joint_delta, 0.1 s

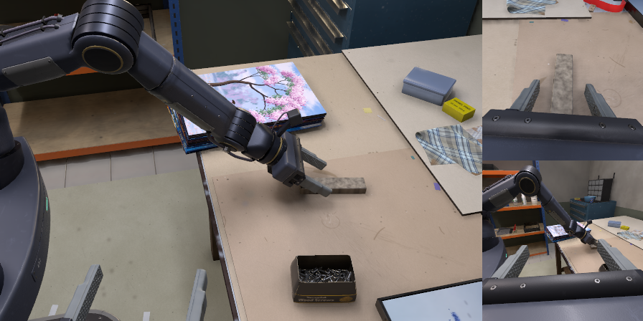R joints 62 21 14 105 50 95 37, 367 -307 291, 31 95 -7, 95 -31 6, 110. L joints -30 79 -41 76 158 21 41, 728 62 34, 80 -17 -58, -21 -98 0, 72. Torso joints 530. Camera 402 -640 753, 16 73 -67, 98 -21 0

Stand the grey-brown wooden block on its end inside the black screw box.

R500499500500500501500500 L503533480466486499542501
